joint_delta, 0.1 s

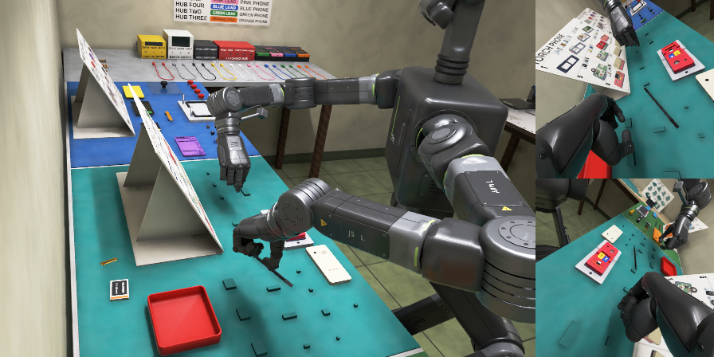R joints 75 22 -76 80 106 -79 -66, 446 -5 61, 0 -1 -100, -50 87 0, 0, tips 21 44 80, 18 48 125, 6 44 75, -10 40 66, -23 38 60. L joints 52 94 -62 129 90 -42 -10, 344 308 84, 0 0 -100, -72 69 0, 6, tips 18 -32 107, 18 -63 107, 6 -43 74, -10 -40 66, -21 -39 60. Torso joints 276. Base. Camera 306 993 634, 6 -88 -47, -99 -13 12

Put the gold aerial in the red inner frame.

R500499500498500500499500t500501500i500501500m500500500r500500500l500500500 L504475508462515483476499t500500500i500500500m500500500l500500500 B500500500
